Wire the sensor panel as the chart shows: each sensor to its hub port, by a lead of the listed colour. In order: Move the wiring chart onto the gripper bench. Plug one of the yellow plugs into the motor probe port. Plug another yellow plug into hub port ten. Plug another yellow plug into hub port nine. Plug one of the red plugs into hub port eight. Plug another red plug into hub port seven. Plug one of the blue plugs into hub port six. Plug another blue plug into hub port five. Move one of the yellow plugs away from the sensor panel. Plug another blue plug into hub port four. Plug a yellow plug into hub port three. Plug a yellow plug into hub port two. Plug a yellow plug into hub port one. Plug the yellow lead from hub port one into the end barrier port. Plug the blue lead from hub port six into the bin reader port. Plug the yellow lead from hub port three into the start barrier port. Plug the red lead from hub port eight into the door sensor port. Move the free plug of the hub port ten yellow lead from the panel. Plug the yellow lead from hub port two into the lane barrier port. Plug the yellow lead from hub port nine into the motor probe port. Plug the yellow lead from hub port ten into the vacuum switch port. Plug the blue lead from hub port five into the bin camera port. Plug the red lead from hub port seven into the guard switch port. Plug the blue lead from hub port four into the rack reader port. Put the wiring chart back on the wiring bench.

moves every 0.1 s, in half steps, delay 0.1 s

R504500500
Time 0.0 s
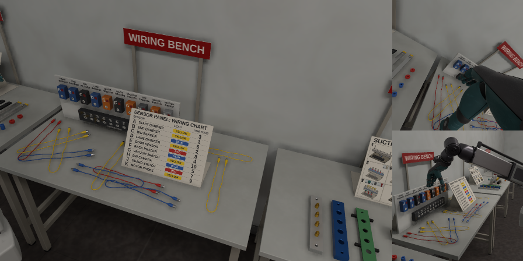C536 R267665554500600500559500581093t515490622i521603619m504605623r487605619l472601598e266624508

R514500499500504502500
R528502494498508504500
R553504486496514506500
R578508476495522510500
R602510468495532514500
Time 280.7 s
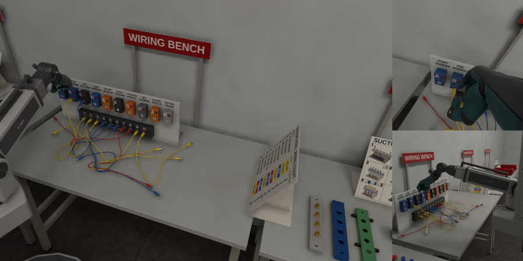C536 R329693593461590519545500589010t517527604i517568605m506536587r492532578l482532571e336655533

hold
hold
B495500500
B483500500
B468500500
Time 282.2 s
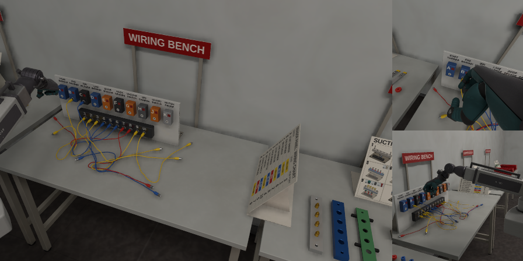C536 R318692578461590520544499590010t517527604i517568605m506536587r492532578l482532571e326655518

R490504497502498500500
R473512490506496498500
R459530485508492495500
R453552484508490495500
R465580489504492498500
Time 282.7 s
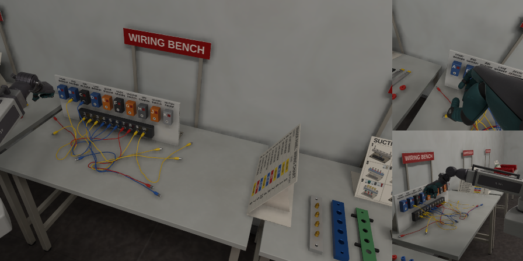C536 R311697576462590522540495592010t517527604i517568605m506536587r492532578l482532571e321659515

R486604495500496498500
R510618501496502502500
R528624504494506504500
R538616503494508504500
R540604503496508504500
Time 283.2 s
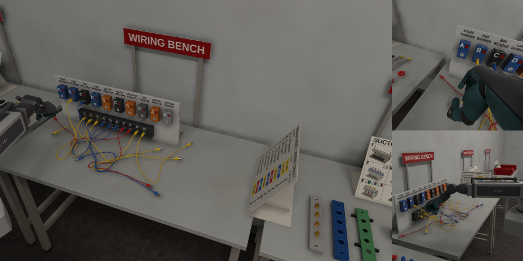C536 R311727575461590520540496592010t517527604i517568605m506536587r492532578l482532571e320681513

R537588507496506502500
R529572510
R521552508498502500500
R514532505498502500500
R508514503
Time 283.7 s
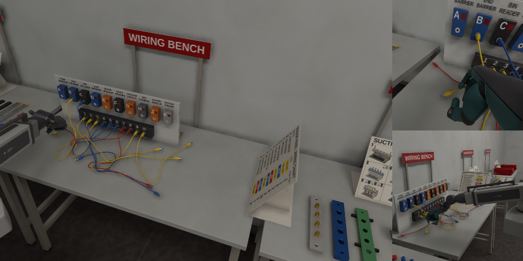C536 R318747577460589520543500590010t517527604i517568605m506536587r492532578l482532571e326698516

hold
hold
hold
hold
R490492497502494494500
R471484490503486486500
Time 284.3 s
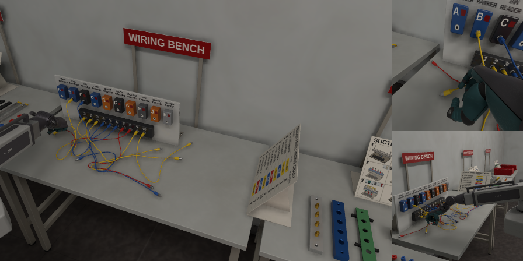C536 R318747578461590519543499590010t517527604i517568605m506536587r492532578l482532571e326700517

R444478482504474476500
R428478478503462468500
R427478484507454457500
R443480494510452451500
R491484519510462453500
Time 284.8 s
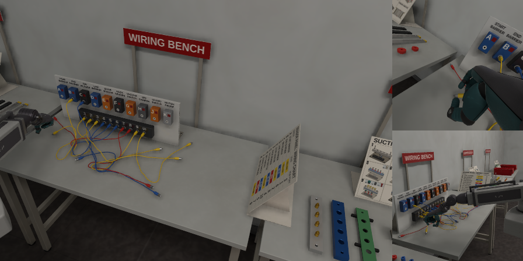C536 R302742573485598516511486598010t517527604i517568605m506536587r492532578l482532571e313695513

R537490539511474461500
R551500542510484473500
R547510530507492483500
R529518518505498492500
R513522509
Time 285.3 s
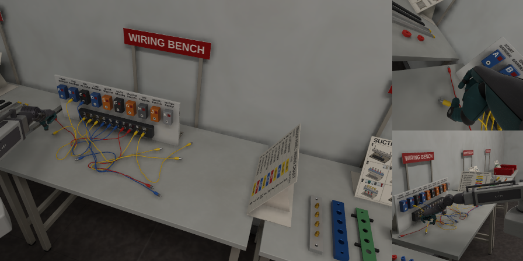C536 R311742581508597523487478597010t517527604i517568605m506536587r492532578l482532571e313695518

R504516504
R504506502
hold
hold
R504514504500498500500
R507532508500496500500
